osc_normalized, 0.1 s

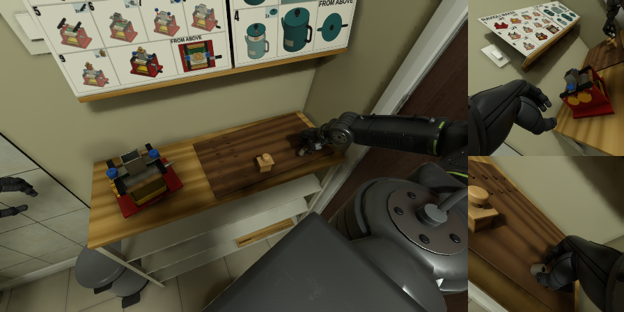R 347 -555 59, 0 0 -100, 97 -25 0, 7, tips 12 25 104, 13 53 106, 6 37 58, -8 34 51, -18 33 46. L 568 183 199, 23 -39 -89, -45 77 -45, 20, tips 12 -23 104, 18 -56 105, 3 -55 105, -10 -56 102, -23 -58 92. Base. Head -38 50. Camera 113 -49 608, 51 -40 -76, -62 -79 0

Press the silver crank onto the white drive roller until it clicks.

[0.001, 0.000, 0.020, 0.000, 0.000, 0.000, 1.00, 0.000, 0.000, 0.000, 0.000, 0.000, 0.000, 0.000, 0.000, 0.000, 0.000, 0.000, 0.000, 0.000, 0.000, 0.000, 0.000, 0.000, 0.000, 0.000, 0.000, 0.000, 0.50, 0.000, 0.000, 0.000, 0.000, 0.000, 0.000, 0.000, 0.000, 0.000, 0.000, 0.000, 0.000, 0.000, 0.000, 0.000, 0.000, 0.000, 0.000, 0.000, 0.000]
